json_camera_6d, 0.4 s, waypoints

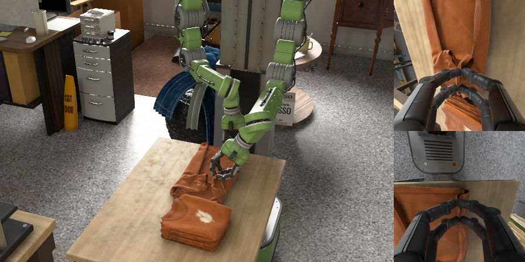R 158 65 1827, 16 88 44, 94 0 -34, 0, tips 18 -9 144, 18 5 142, -18 8 143, -18 -7 143. L 77 143 1626, -46 67 58, 79 61 -8, 0, tips 19 10 145, 18 -4 142, -18 -9 145, -18 6 144. Base. Camera 1024, 1 -86 -50
{"right": {"position": [0.158, 0.065, 1.827], "rotation": [0.304, -0.473, 0.827, 0.939, 0.000, -0.345], "gripper": 0.000, "thumb": [0.018, -0.009, 0.144], "index": [0.018, 0.005, 0.142], "middle": [-0.018, 0.008, 0.143], "ring": [-0.018, -0.007, 0.143]}, "left": {"position": [0.077, 0.143, 1.626], "rotation": [0.409, -0.416, 0.812, 0.787, 0.611, -0.083], "gripper": 0.000, "thumb": [0.019, 0.010, 0.145], "index": [0.018, -0.004, 0.142], "middle": [-0.018, -0.009, 0.145], "ring": [-0.018, 0.006, 0.144]}, "base": [0.000, 0.000, 0.000]}

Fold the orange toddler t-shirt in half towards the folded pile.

{"right": {"position": [0.140, 0.069, 1.836], "rotation": [0.302, -0.469, 0.830, 0.934, -0.028, -0.356], "gripper": 0.000, "thumb": [0.018, 0.011, 0.133], "index": [0.018, -0.021, 0.126], "middle": [-0.018, -0.021, 0.125], "ring": [-0.018, 0.022, 0.125]}, "left": {"position": [0.047, 0.154, 1.642], "rotation": [0.497, -0.364, 0.787, 0.783, 0.580, -0.226], "gripper": 0.000, "thumb": [0.019, -0.013, 0.132], "index": [0.018, 0.022, 0.126], "middle": [-0.018, 0.023, 0.125], "ring": [-0.018, -0.024, 0.125]}, "base": [0.000, 0.000, 0.000]}
